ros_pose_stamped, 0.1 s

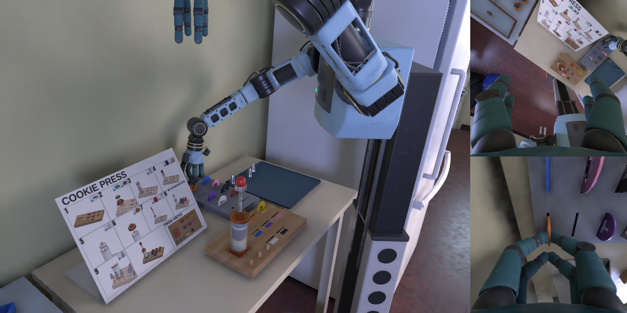R 530 -263 70, 12 16 -98, -81 58 0, 0, tips 19 -5 130, 19 7 131, -19 4 130, -19 -5 130. L 449 194 669, 0 0 -100, 0 -100 0, 112, tips 19 66 131, 19 -66 131, -19 -66 131, -19 66 131. Base. Camera 350 978 745, 1 -91 -41, -100 -2 2
right_pose: {position: {x: 0.5302, y: -0.2628, z: 0.0699}, orientation: {x: -0.455, y: 0.884, z: 0.045, w: 0.093}}
right_gripper: {position: 0.0000}
right_thumb: {thumb_x: 0.0188, thumb_y: -0.0054, thumb_z: 0.1302}
right_index: {index_x: 0.0186, index_y: 0.0071, index_z: 0.1309}
right_middle: {middle_x: -0.0186, middle_y: 0.0043, middle_z: 0.1300}
right_ring: {ring_x: -0.0186, ring_y: -0.0054, ring_z: 0.1301}
left_pose: {position: {x: 0.4493, y: 0.1938, z: 0.6687}, orientation: {x: 1.000, y: 0.001, z: -0.001, w: 0.000}}
left_gripper: {position: 0.1117}
left_thumb: {thumb_x: 0.0186, thumb_y: 0.0661, thumb_z: 0.1310}
left_index: {index_x: 0.0186, index_y: -0.0661, index_z: 0.1310}
left_middle: {middle_x: -0.0186, middle_y: -0.0661, middle_z: 0.1310}
left_ring: {ring_x: -0.0186, ring_y: 0.0661, ring_z: 0.1310}
base: {forward: 0.0000, left: 0.0000, turn_left: 0.000}

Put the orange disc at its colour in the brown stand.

right_pose: {position: {x: 0.5237, y: -0.2585, z: 0.1110}, orientation: {x: -0.455, y: 0.884, z: 0.047, w: 0.092}}
right_gripper: {position: 0.0001}
right_thumb: {thumb_x: 0.0188, thumb_y: 0.0145, thumb_z: 0.1180}
right_index: {index_x: 0.0186, index_y: -0.0243, index_z: 0.1094}
right_middle: {middle_x: -0.0186, middle_y: -0.0236, middle_z: 0.1098}
right_ring: {ring_x: -0.0186, ring_y: 0.0228, ring_z: 0.1107}
left_pose: {position: {x: 0.4492, y: 0.1934, z: 0.6688}, orientation: {x: 1.000, y: 0.001, z: -0.001, w: 0.001}}
base: {forward: 0.0001, left: 0.0000, turn_left: 0.000}
